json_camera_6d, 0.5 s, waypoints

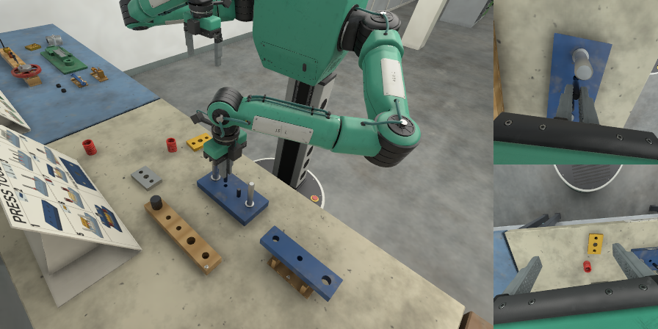R -137 -347 864, -5 71 70, 79 46 -41, 110. L -59 19 757, -6 71 70, 69 -48 55, 10. Camera 631, 6 -71 -70
{"right": {"position": [-0.137, -0.347, 0.864], "rotation": [0.613, -0.529, 0.587, 0.788, 0.461, -0.409], "gripper": 0.110}, "left": {"position": [-0.059, 0.019, 0.757], "rotation": [-0.725, -0.512, 0.460, 0.686, -0.482, 0.545], "gripper": 0.010}}

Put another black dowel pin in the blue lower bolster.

{"right": {"position": [-0.137, -0.347, 0.864], "rotation": [0.613, -0.528, 0.588, 0.788, 0.461, -0.408], "gripper": 0.110}, "left": {"position": [-0.059, 0.025, 0.764], "rotation": [-0.726, -0.511, 0.460, 0.686, -0.483, 0.544], "gripper": 0.000}}
